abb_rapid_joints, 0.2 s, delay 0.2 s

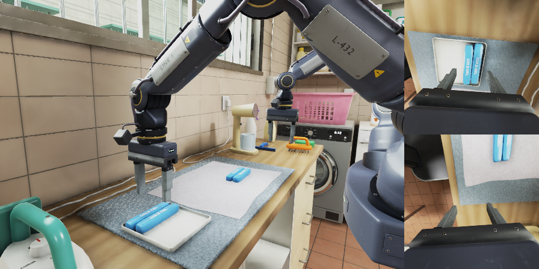R joints 36 25 36 112 -44 55 -64, 410 -274 125, 0 0 -100, 100 0 0, 70. L joints 15 47 11 77 -33 58 -81, 562 294 75, 0 0 -100, 100 -3 0, 70. Torso joints 525. Base. Camera 187 697 305, 51 -84 -17, -86 -52 1
T_ROB_R: MoveAbsJ [35.9,25.0,36.3,112.1,-43.6,55.2,-64.0], vmax, fine, tool0;
T_ROB_R: g_MoveTo 70.0;
T_ROB_L: MoveAbsJ [15.5,46.9,11.2,76.9,-33.3,58.5,-81.2], vmax, fine, tool0;
T_ROB_L: g_MoveTo 70.4;
Set_torso [524.6];
Set_base [0.0,0.0,0.0];

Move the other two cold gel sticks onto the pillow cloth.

T_ROB_L: MoveAbsJ [15.6,48.4,10.8,77.0,-33.8,56.7,-80.8], vmax, fine, tool0;
Set_base [0.1,0.0,0.0];
